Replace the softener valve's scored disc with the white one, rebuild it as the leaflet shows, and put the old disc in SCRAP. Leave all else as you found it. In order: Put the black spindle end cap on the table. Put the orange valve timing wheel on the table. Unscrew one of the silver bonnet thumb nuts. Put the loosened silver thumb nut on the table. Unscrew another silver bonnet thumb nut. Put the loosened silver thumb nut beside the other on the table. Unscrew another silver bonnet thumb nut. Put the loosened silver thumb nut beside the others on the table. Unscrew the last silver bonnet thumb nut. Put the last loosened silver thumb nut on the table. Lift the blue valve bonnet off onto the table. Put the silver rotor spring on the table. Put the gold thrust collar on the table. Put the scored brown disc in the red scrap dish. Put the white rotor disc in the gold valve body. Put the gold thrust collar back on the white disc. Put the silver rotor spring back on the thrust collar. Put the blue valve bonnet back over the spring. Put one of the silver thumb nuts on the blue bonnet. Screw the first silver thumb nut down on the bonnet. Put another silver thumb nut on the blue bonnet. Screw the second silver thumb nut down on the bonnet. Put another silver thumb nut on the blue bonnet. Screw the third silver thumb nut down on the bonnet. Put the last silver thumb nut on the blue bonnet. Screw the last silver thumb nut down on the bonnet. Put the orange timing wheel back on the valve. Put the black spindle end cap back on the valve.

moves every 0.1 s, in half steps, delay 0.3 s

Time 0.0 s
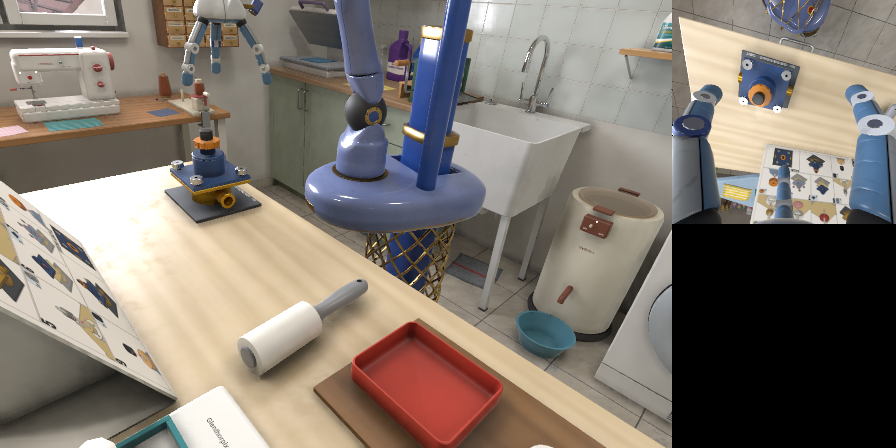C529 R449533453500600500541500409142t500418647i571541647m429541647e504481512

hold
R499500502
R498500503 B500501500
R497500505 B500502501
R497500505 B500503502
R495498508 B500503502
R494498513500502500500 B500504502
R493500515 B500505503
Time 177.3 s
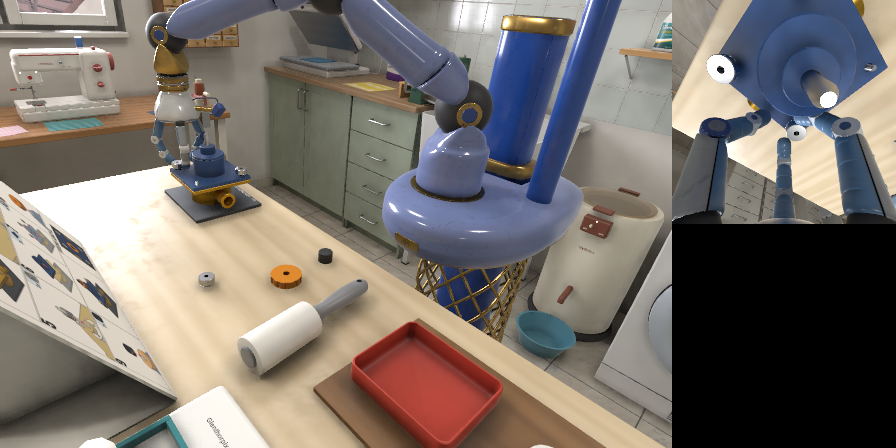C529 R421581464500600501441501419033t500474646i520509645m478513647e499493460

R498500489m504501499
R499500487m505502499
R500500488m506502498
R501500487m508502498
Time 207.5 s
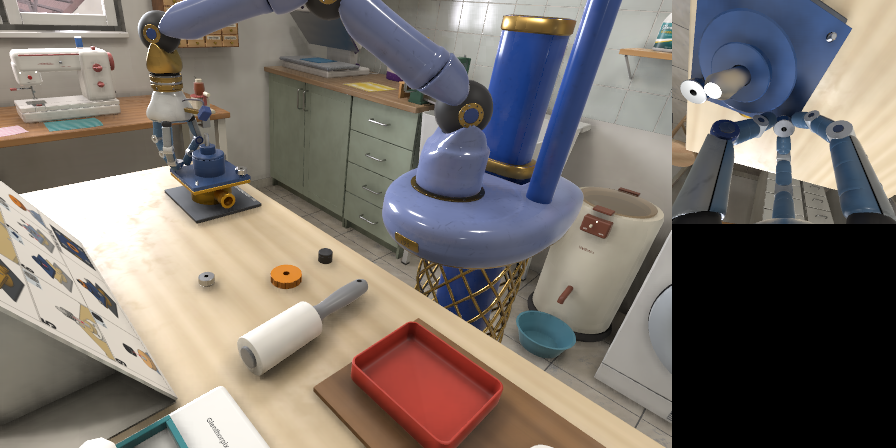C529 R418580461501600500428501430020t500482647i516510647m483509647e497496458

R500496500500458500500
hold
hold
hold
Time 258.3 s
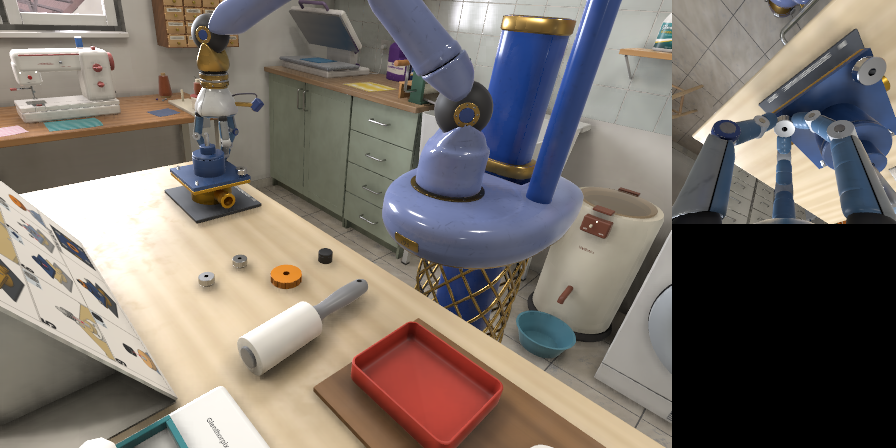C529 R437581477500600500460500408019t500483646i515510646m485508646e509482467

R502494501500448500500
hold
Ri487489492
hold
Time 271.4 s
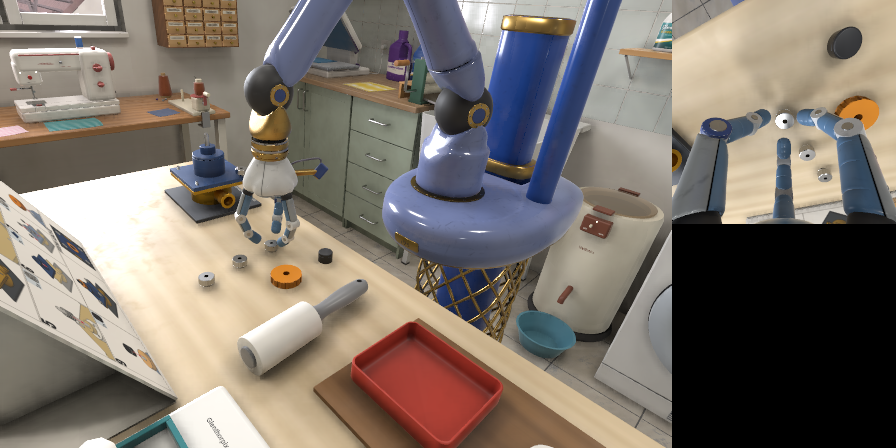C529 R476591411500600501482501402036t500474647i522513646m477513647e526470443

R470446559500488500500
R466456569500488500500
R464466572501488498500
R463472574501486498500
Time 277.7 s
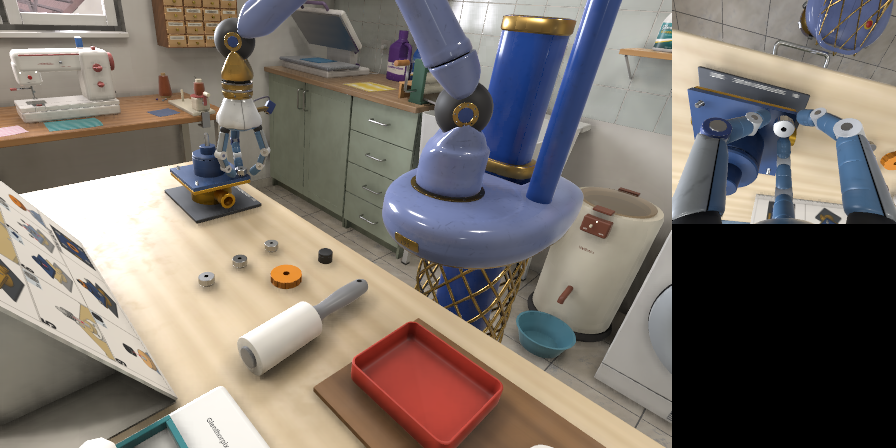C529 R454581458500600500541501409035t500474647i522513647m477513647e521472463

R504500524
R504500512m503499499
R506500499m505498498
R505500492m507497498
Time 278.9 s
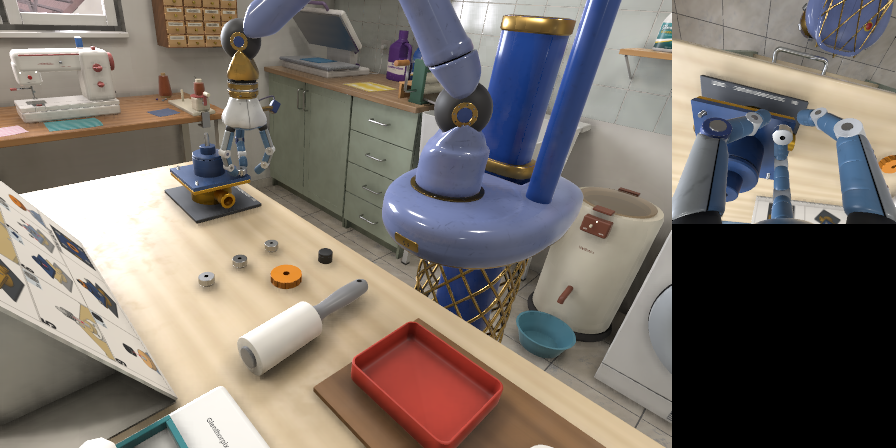C529 R457581460499600500541501409039t500474647i522513647m472513648e523471464

R502498482m511495496
R497498475m507496498
R496500476m496498501
R494500487m492500503
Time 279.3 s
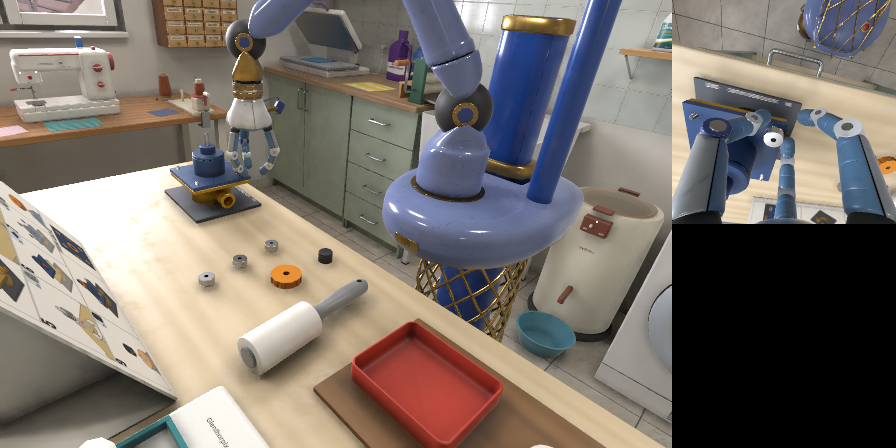C529 R459581458500600500541501409032t500474647i522513647m485514644e524470463

R492500495m491501503
R488500497
R486500496t500503499
R487500494t500504499
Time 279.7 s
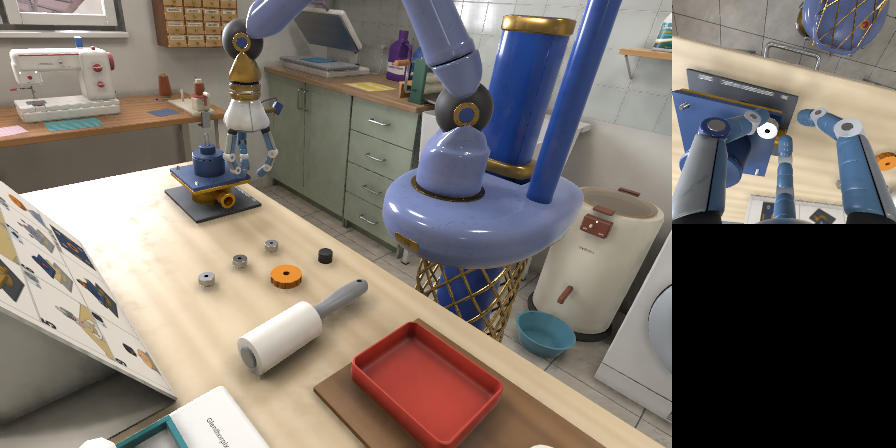C529 R458581455500600501540501409035t500472647i522513647m480512646e523471462

R488500493t500505499
R489500491
R490500489t500507498
R494500487
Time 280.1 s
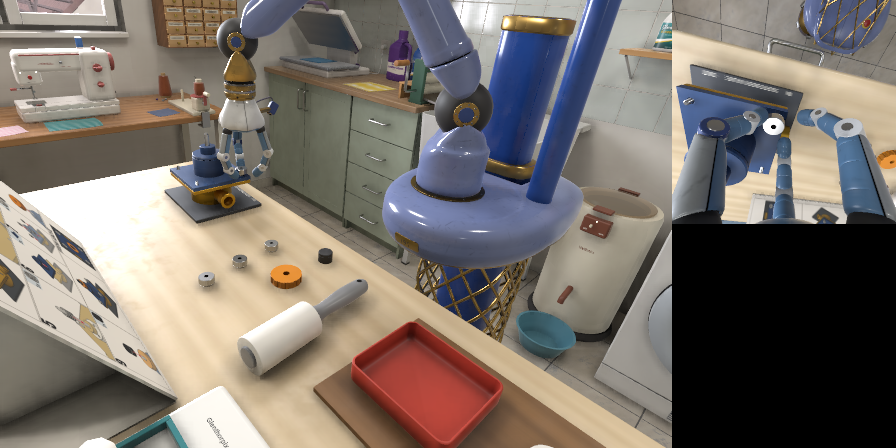C529 R455581455500600501541501409038t500471648i522513647m478513647e521472462

R496500488t500508497
R492500495t500509497
R487500506t500510497
R486500515
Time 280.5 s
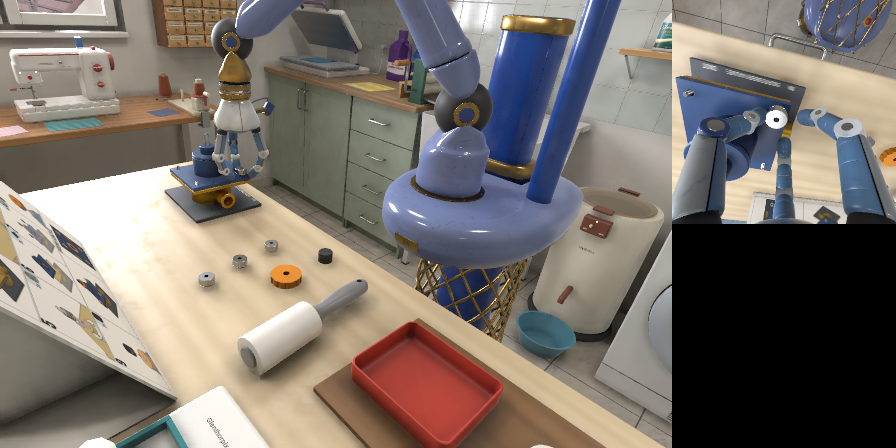C529 R453581453500600501541501409038t500471647i522513647m478513647e520473462

R487500518
R491500514t500499500
R498500511t500495502
R502500511i499496500
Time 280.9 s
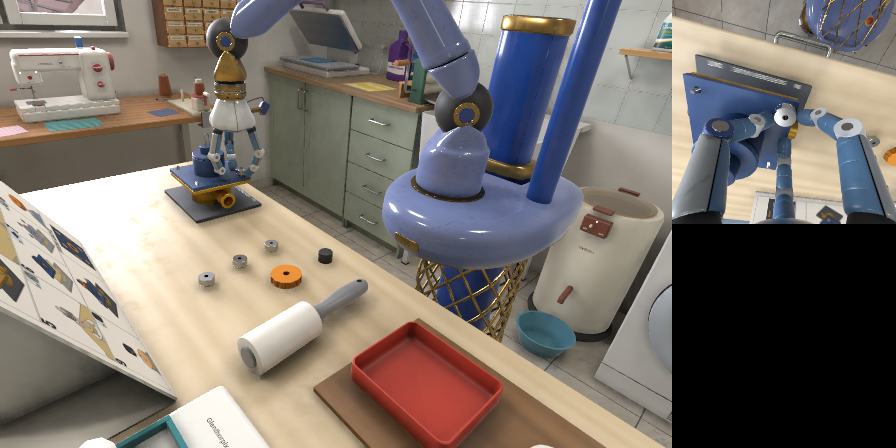C529 R450581455500600500541500409032t500480645i523515647m478513647e518474463

R502498511t500496501i499495499
R500498512i499494499
R500500512i498492499
R497500512i497492498
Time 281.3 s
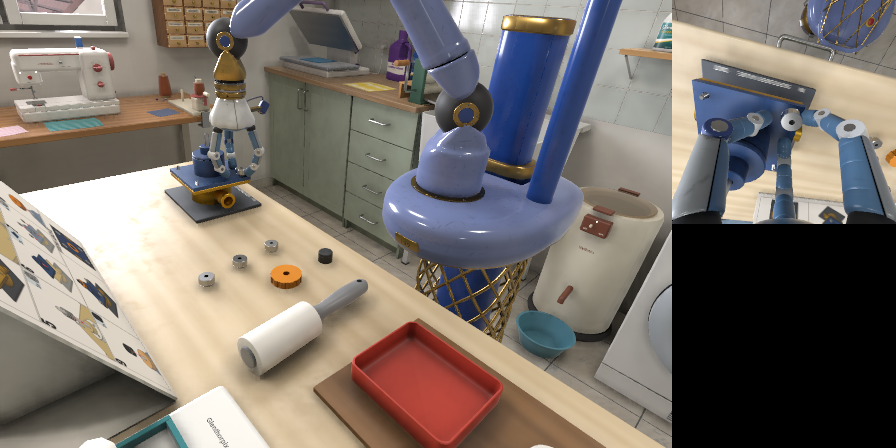C529 R451581457500600500541500409037t500475647i524517647m478513647e518474463

R497498512i496492498
R504500512i495492498
R513500513i494493497
R518498513i496498499
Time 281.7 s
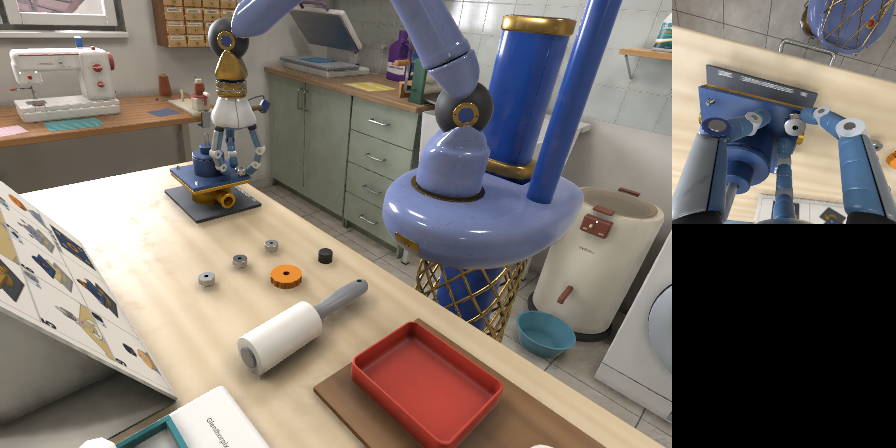C529 R451581460500600500541500409038t500474646i526514648m478513647e519474464

R519498512i500503500
R512500503i501505501
R508500495i502504501
R507500493m505500499
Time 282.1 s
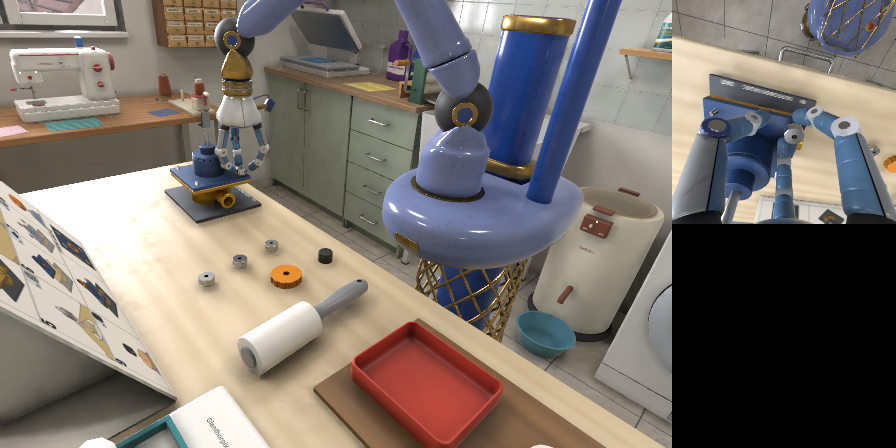C529 R454581462499600500541501409035t500474646i521509645m475513647e521472465

R508500491m506501498
R511500490m507501498
R513500491m508502498
R514500492m509502498
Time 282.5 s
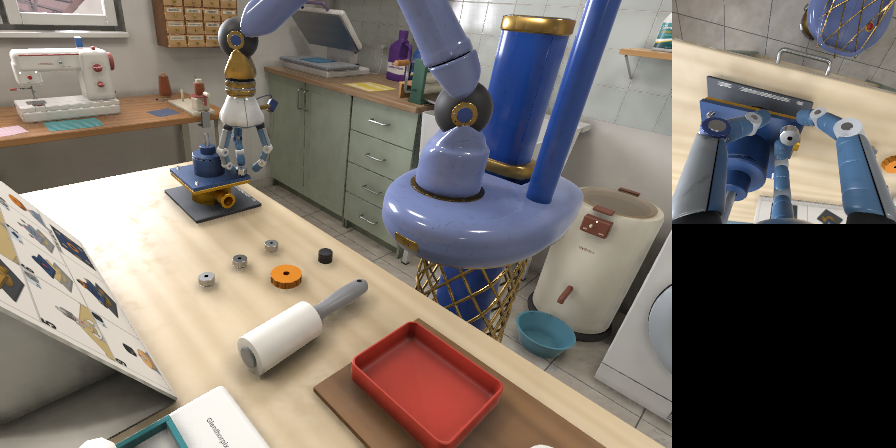C529 R455581461499600500541501409038t500474646i522512646m473511647e522472465

R517500496m510502498
R514500500m512501498
R513500501
R507500493m510497497
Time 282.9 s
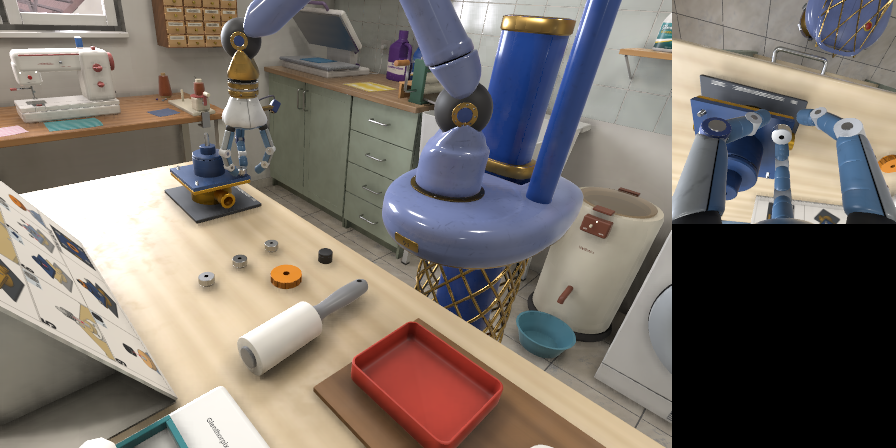C529 R457581459499600500541501409039t500474646i522513646m474516647e523471464

R502500482m508496497
R499500476
R498500477m496498501
R494498487m493499502
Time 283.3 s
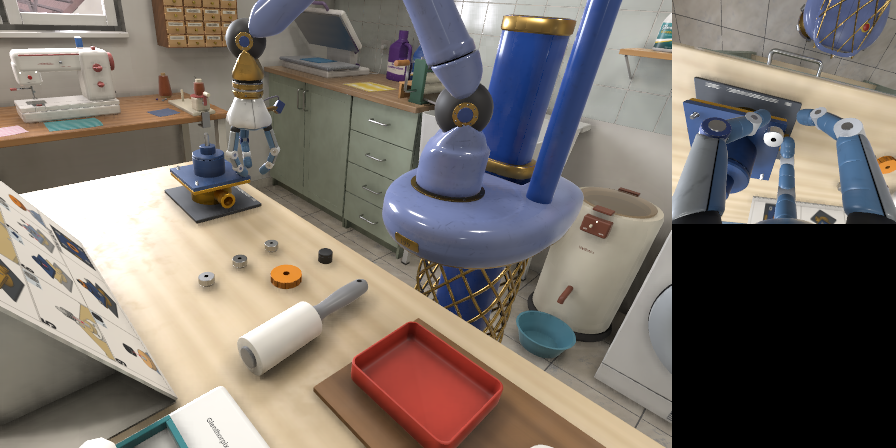C529 R459581458500600500541501409033t500474646i522513646m484515645e524470463

R489500495
R485500498m496500501
R486500496t500503499
R487500494t500504499
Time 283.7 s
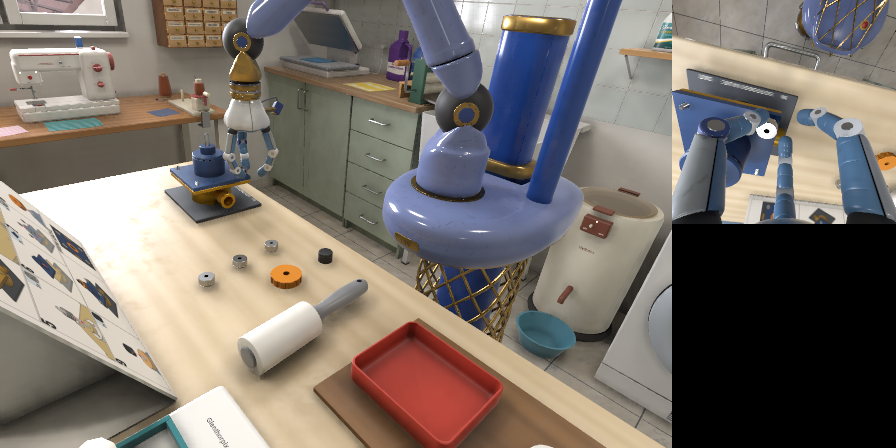C529 R457581455500600501540501409037t500471647i522513646m479513646e523471462

R488500493t500505499
R489500491t500506499
R491500487
R494500487t500507498
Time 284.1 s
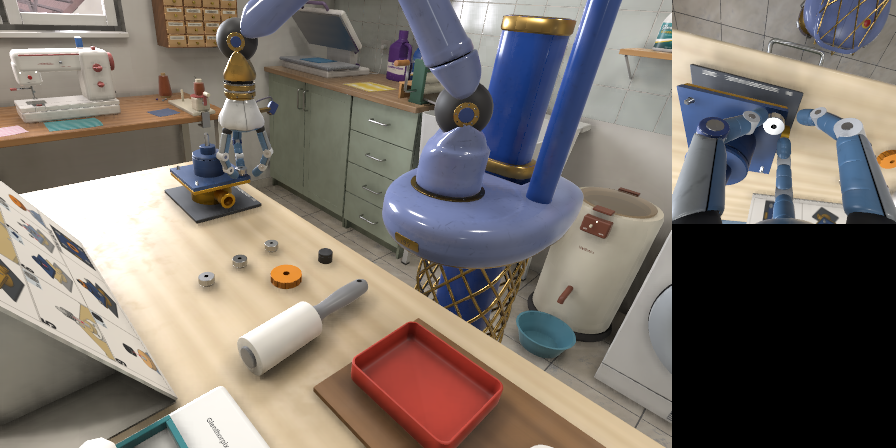C529 R455581455500600501541501409038t500471647i522513646m478513646e521472462

R496500488t500508498
R499500490t500509497
Rt500510497
hold
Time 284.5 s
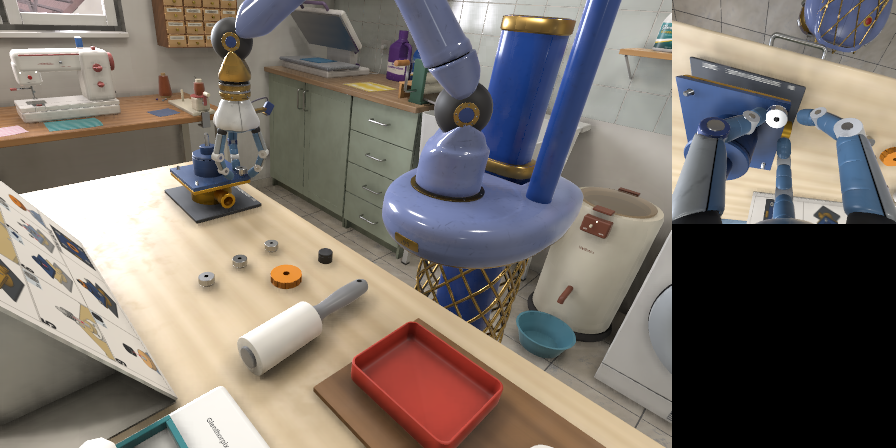C529 R453581453500600501541501409038t500470648i522513646m478513646e520473462

Rt500511497
R502500497
R496500502t500512496
R492500509
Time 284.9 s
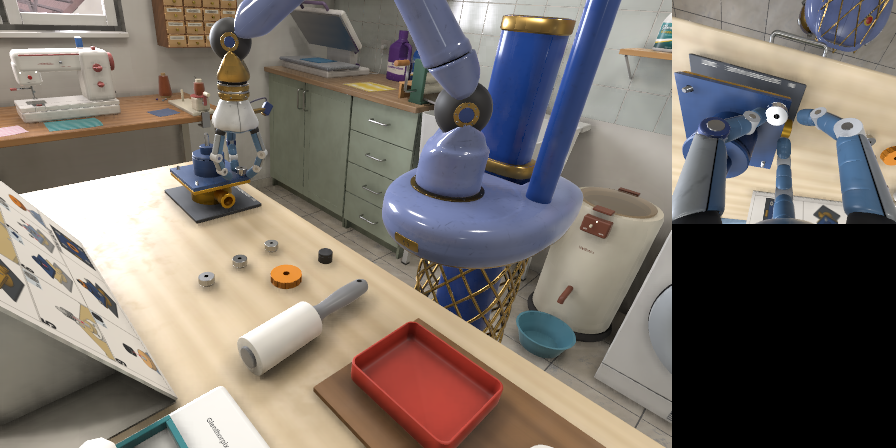C529 R453581453499600501541501409037t500471648i522513646m478513646e520473462

R489500514
R488498516
R493498515t500501499
R500500512t500494502
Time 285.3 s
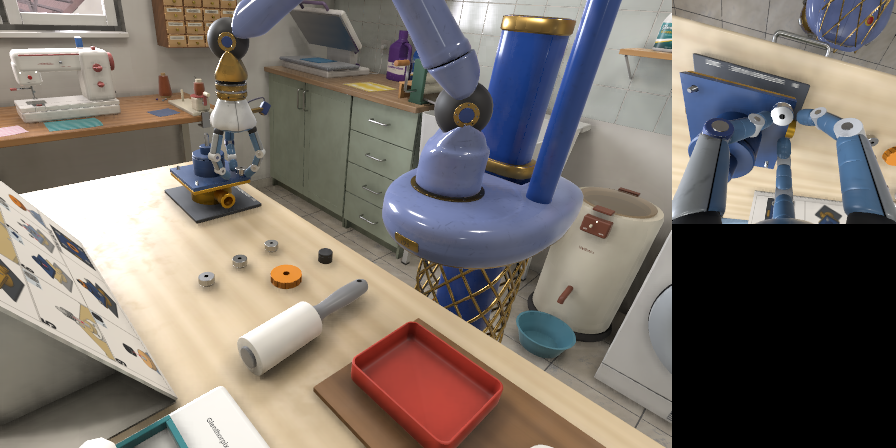C529 R451581454500600500541500409031t500481645i522513646m478513646e519474462

R502500511t500492502
R502500511t500493502i498495499
R501500510
R498498511i497494499
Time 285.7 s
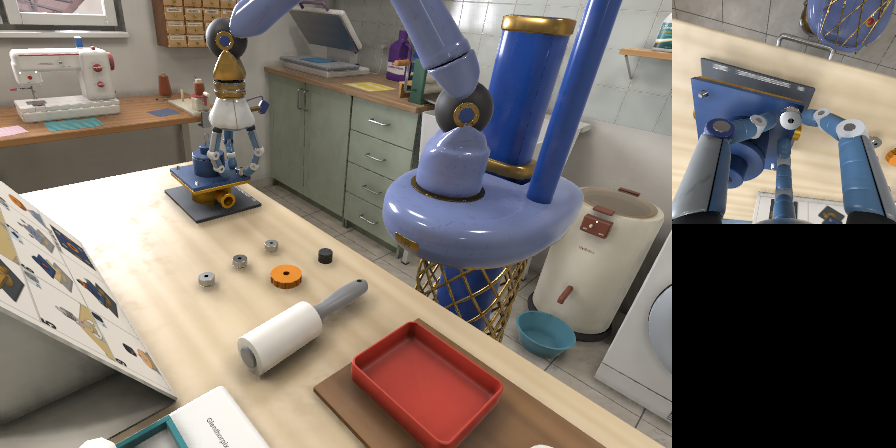C529 R451581457500600500541500409035t500478645i524516647m478513646e518474463

R495498511i497493499
R497500512
R505500515i495492498
R512498515i494493497
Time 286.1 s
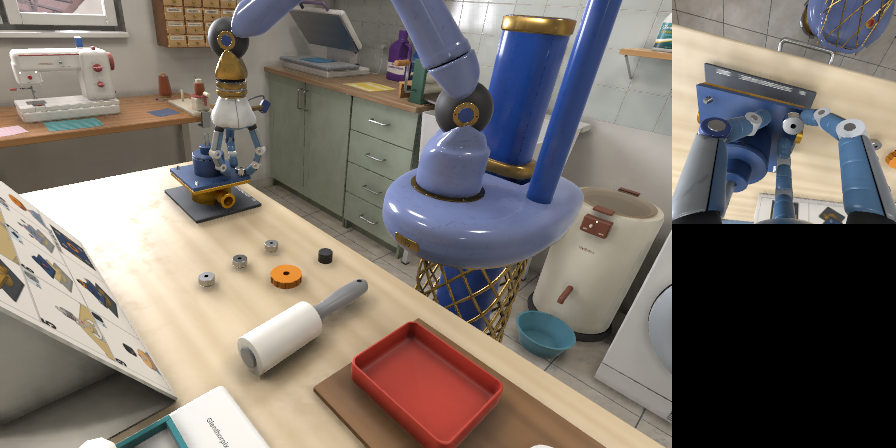C529 R451581459500600500541500409038t500474646i525516648m478513646e519474464

R518498513i496497498
R520500513i500503500
R513500506i502504501
R508500495
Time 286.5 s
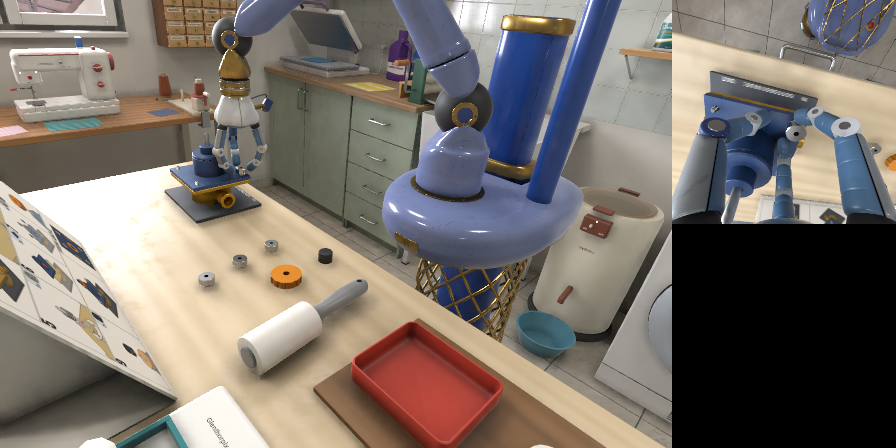C529 R453581462499600500541501409034t500474646i520509645m476513647e520473465

R506500490m506500499
R509500489m507501499
R511500490
R513500491m508502499
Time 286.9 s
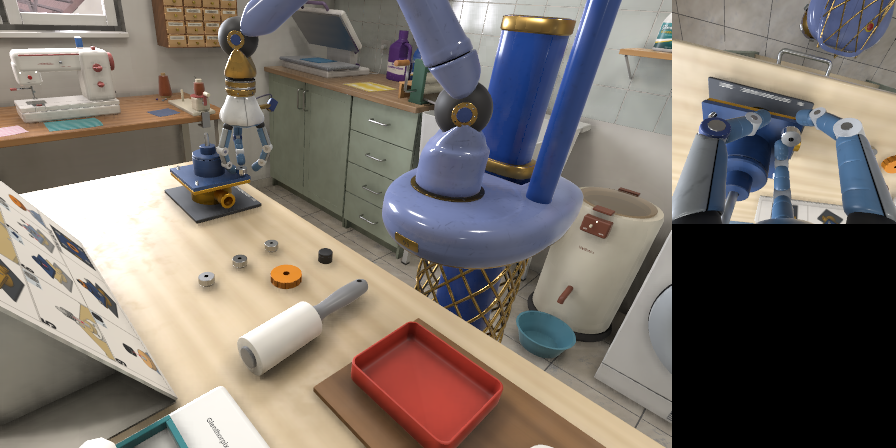C529 R454581462499600500541501409038t500474646i522512646m473511647e522472465

R513502494m510502498
R515502498m511502498
R516500501m512502497
R514500500m513500497
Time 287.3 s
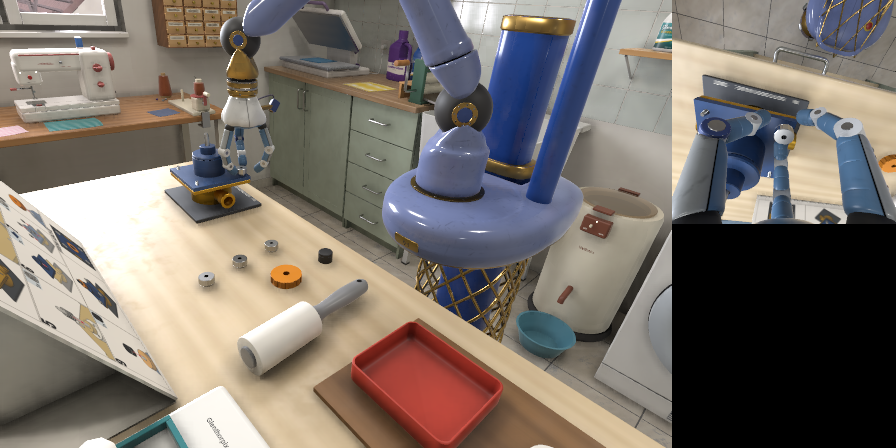C529 R456581460499600500541501409039t500474646i522512646m472512648e523471464

R507500493m512497496
R500500481m509496497
R497500475
R498500477m495498501
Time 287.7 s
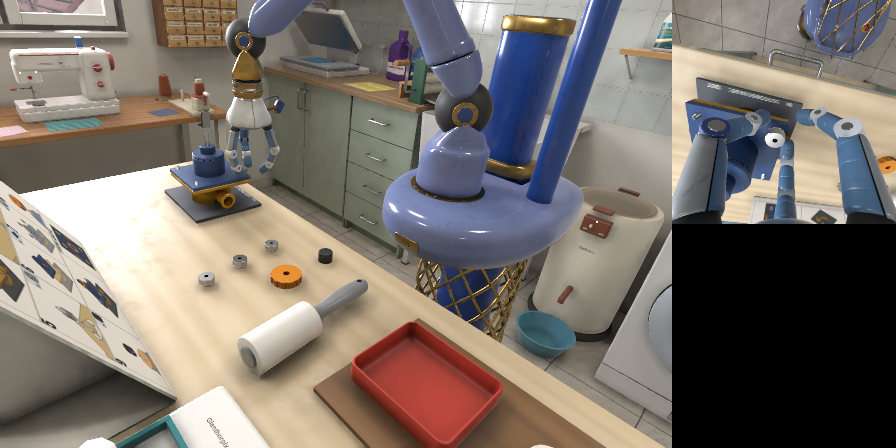C529 R459581459499600500541501409033t500474646i522512646m484515645e524470464

R496500488m492499502
R490500496t500501500
R486500496t500502500
R486500496t500503500
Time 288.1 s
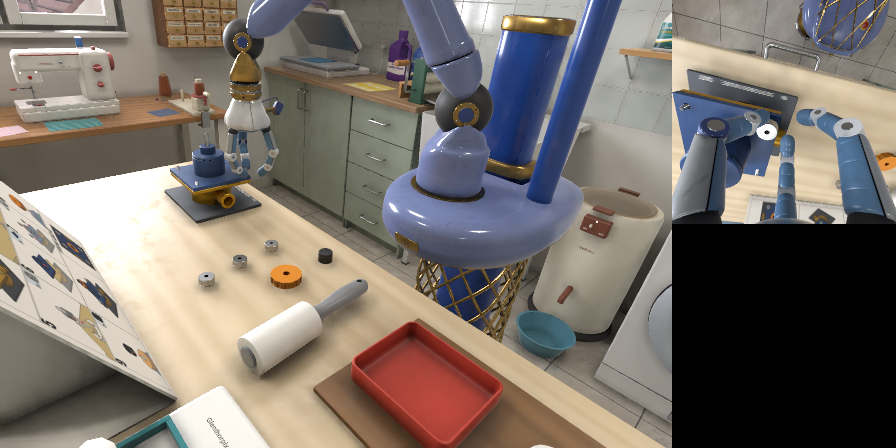C529 R458581455500600501541501409034t500472647i522512646m482513645e524471462

R487500494t500504500
R488500493t500505499
R489500491t500506499
R490500489t500507498
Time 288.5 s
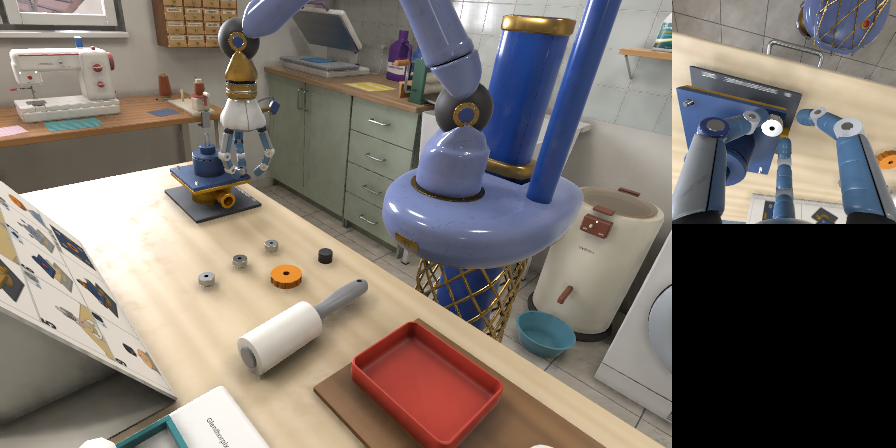C529 R456581455500600501541501409037t500471648i522512646m478513646e522472462

R492500486
R494500487t500508497
R493500496t500509497
R489500507t500509497
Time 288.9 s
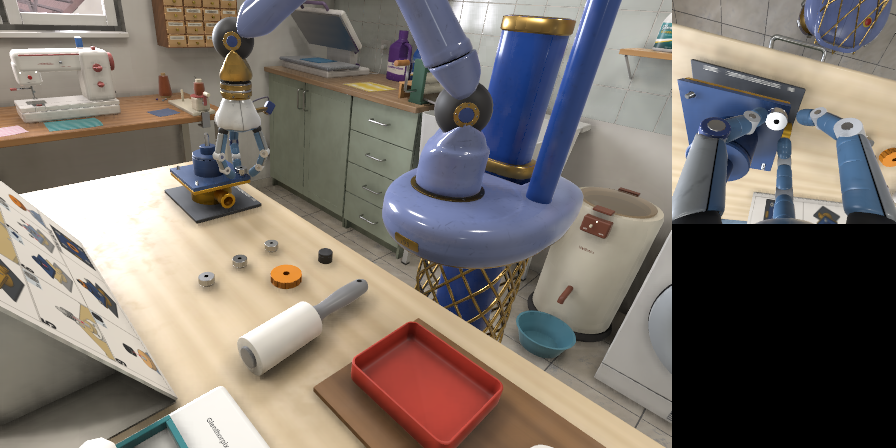C529 R453581454500600501541501409038t500470648i522512646m478513646e520472462

R486500515t500508497
R487500518
R493500515t500498501
R500500512t500495502
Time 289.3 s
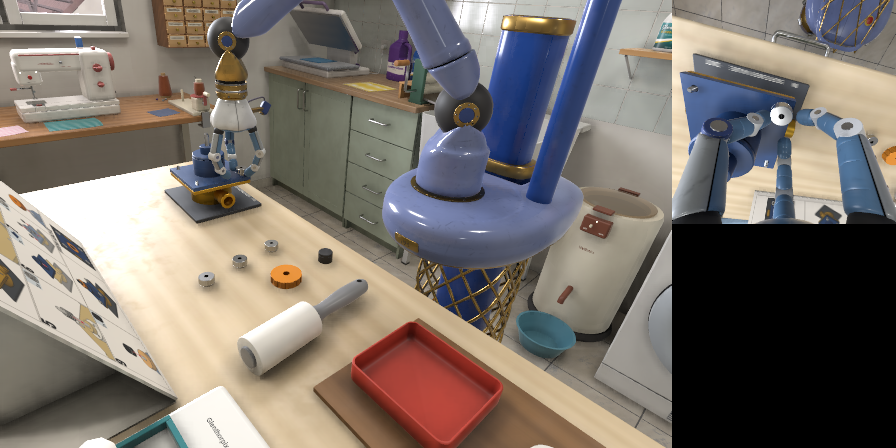C529 R451581454500600500541500409032t500479645i522512646m478513646e519474462

R502500511t500495502
R501498510i498496500
R500498512i498495499
R499498513i498494499
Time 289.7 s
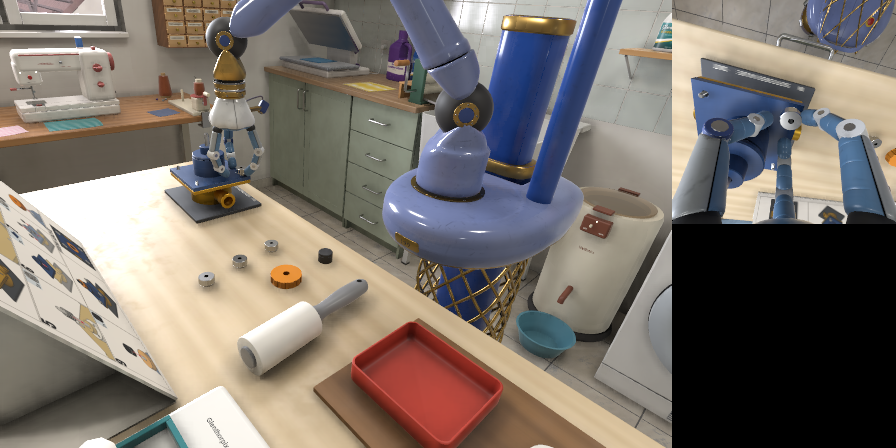C529 R451581457500600500541500409037t500476646i524516647m478513646e518474463

R497500512i497493498
R495500511i496492498
R504498512
R512498515i494493498
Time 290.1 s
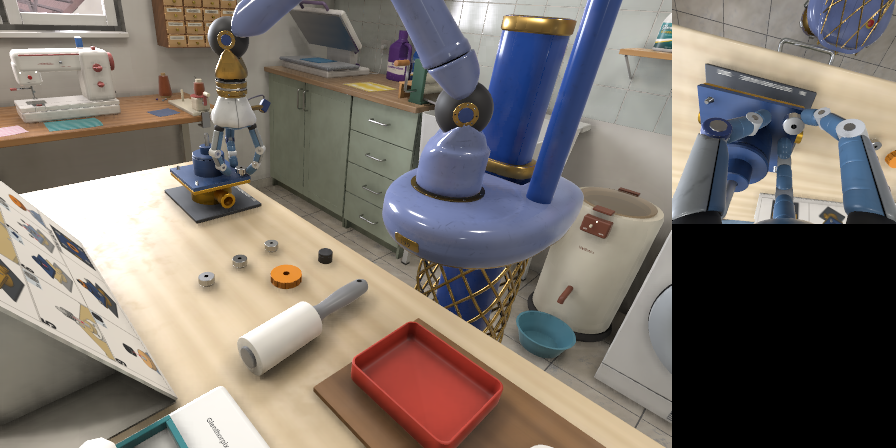C529 R451581459500600500541500409038t500475647i525516648m478513646e519474464

R518498513i495496498
R519500512i500502500
R514500504i502504501
R508500495i502504501
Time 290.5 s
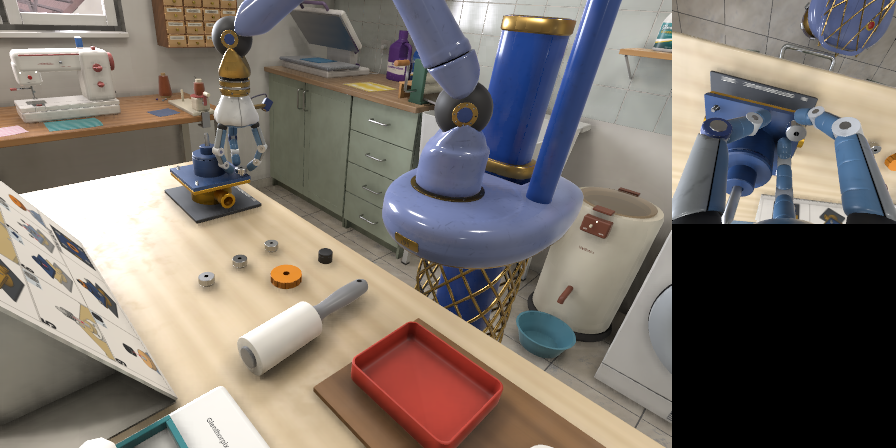C529 R453581462500600500541500409033t500475647i521508646m478513646e520473465

R506502490
R509502489m506501499
R511500490m507502499
R511500493m508502499
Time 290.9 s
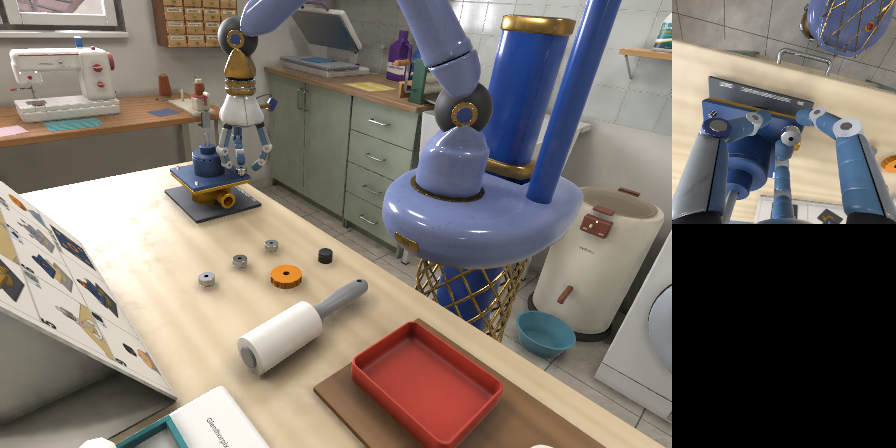C529 R454581461499600500541501409037t500475647i522512646m473511647e522472465

R513500494m509502499
R517500496m510502499
R517500499m511501498
R513500501m512499497
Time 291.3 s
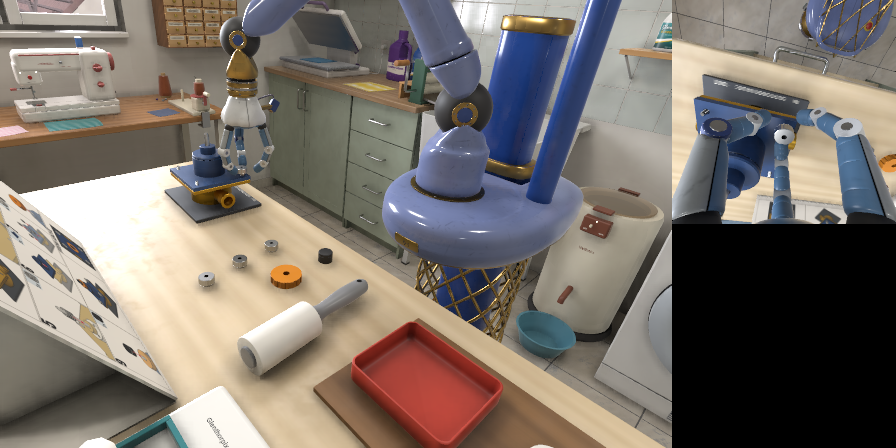C529 R456581460499600500541501409038t500475647i522512646m472513648e523471464

R507500493m510497497
R500500481m508496497
R497500475m502496499
R496500476m495498501
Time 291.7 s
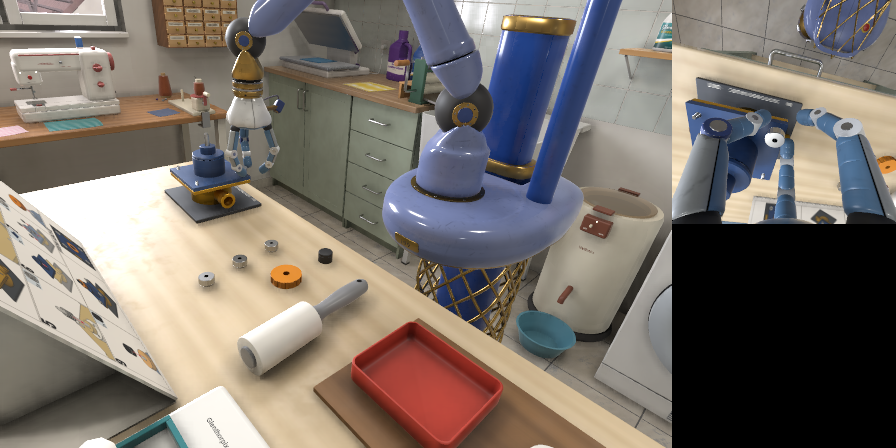C529 R459581459499600500541501409034t500475647i522512646m482516646e524470464

R494498487m493499502
R489498495
R486500496t500503499
R486500496
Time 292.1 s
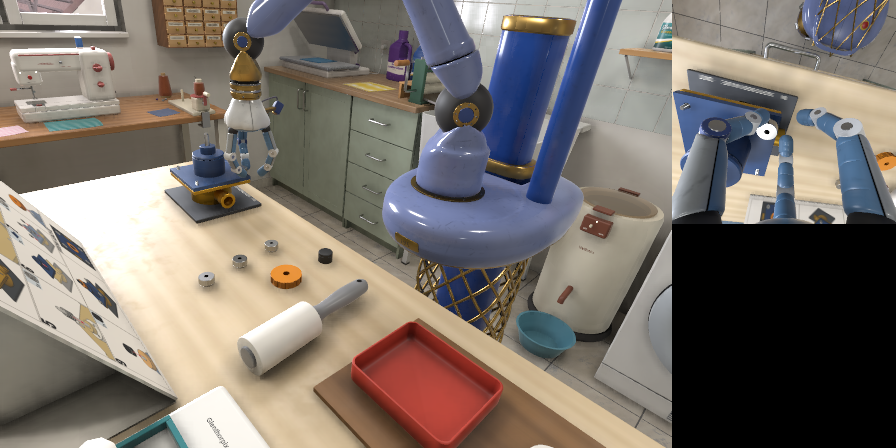C529 R458581455500600501541501409035t500472647i522512646m481512646e524470462

R487500494t500505498m499500500
R488500493
R490500489t500506498
R491500487t500507498
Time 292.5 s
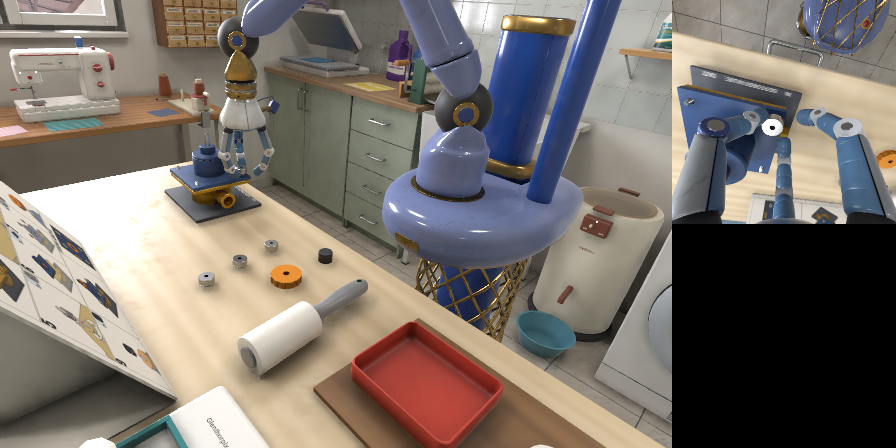C529 R456581455500600501541501409037t500471648i522512646m478513647e522472462

R494500487t500508498
R497500486t500509498
Rt500510497
hold
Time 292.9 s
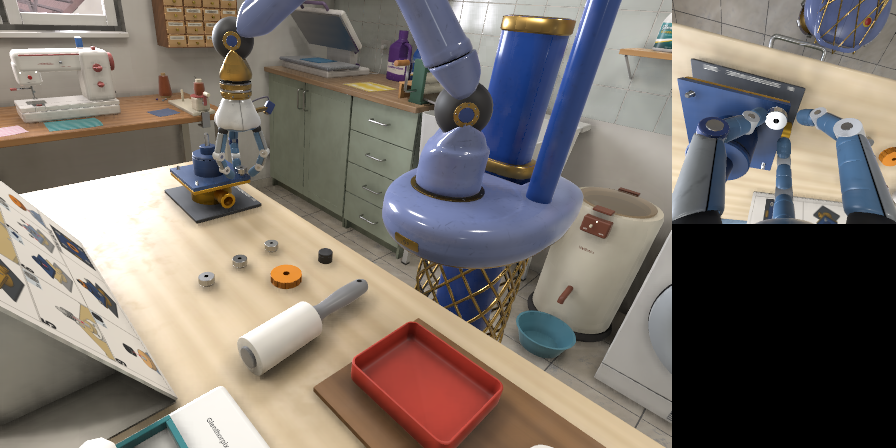C529 R453581454500600501541501409038t500470647i522512646m478513647e521472462

R503500495t500511496
Rt500512496
R502500497t500512496
R496500502t500513496
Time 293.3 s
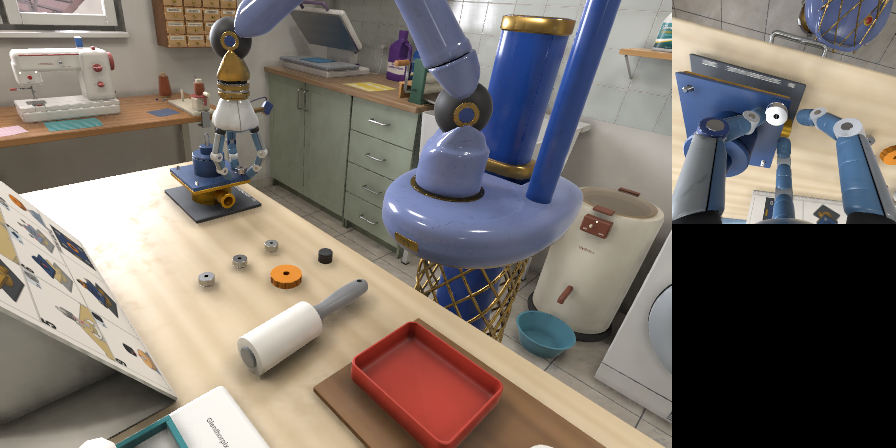C529 R453581453499600501541501409038t500470647i522512646m478513647e520473462

R492500509
R487500513
R488500516
R493500515t500502499
